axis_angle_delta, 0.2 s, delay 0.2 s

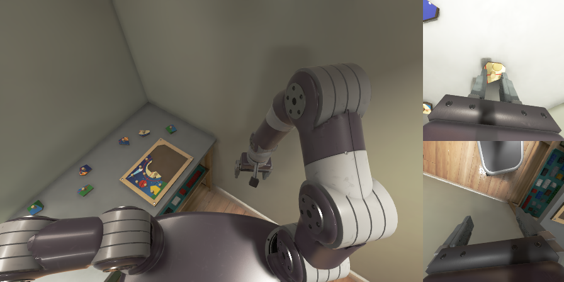R 327 -123 923, 0 0 -100, 0 100 0, 94. L -60 706 795, 0 0 -100, -14 99 0, 30. Base. Camera 11 7 1602, 56 3 -83, 6 -100 0

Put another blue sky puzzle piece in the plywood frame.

right position: 0.0 0.0 0.0; rotation: 1.00 -0.04 0.00 0.1
left position: 0.0 -0.1 -0.9; rotation: 1.00 0.10 -0.02 0.1
base: 0.0 0.0 0.0
